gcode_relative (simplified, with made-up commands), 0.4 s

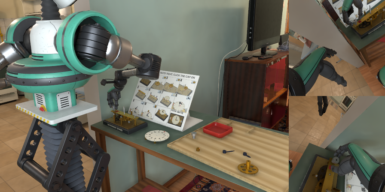R 413 197 918, 1 -1 -100, 24 97 -1, 34, tips 15 23 125, 24 72 126, 7 73 125, -9 41 60, -21 39 56. L 229 381 942, 0 1 -100, -100 0 0, 96, tips 15 12 123, 21 -106 124, 4 -106 125, -13 -107 122, -28 -104 102. Base. Camera -470 -890 1390, 69 66 -29, 68 -73 -5

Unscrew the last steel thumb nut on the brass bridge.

T1 G91 G1 X-1.0 Y1.4 Z0.1 A0.8 B0.1 C-32.1 S32.7
T1 M100 (thumb) 0.0 3.1 0.0
T1 M100 (index) -0.9 -2.8 0.1
T1 M100 (middle) 0.0 -3.6 0.1
T1 M100 (ring) -0.5 -0.1 4.0
T1 M100 (little) -0.5 -0.1 2.2
